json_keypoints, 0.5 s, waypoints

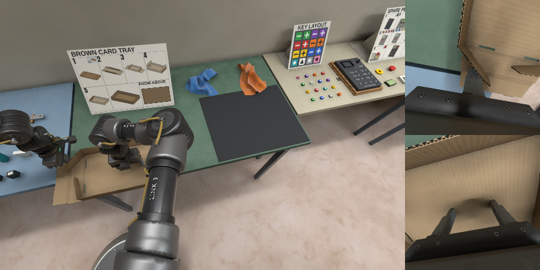R 500 -121 795, 0 0 -100, 13 -99 0, 80. L 541 140 811, 0 0 -100, -99 -12 0, 0. Base. Camera 185 -362 1606, 47 -9 -88, -12 -99 4
{"right": {"points": [499.5, -121.0, 914.9, 493.6, -71.5, 794.9, 506.1, -170.5, 794.9]}, "left": {"points": [541.2, 140.1, 930.8, 531.4, 138.9, 810.8, 551.2, 141.3, 810.9]}, "base": [0.0, 0.0, 0.000]}

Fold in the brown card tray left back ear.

{"right": {"points": [499.8, -121.6, 909.2, 493.6, -71.9, 789.3, 506.1, -171.0, 789.2]}, "left": {"points": [517.9, 79.7, 931.5, 507.5, 78.2, 811.5, 527.4, 80.6, 811.4]}}
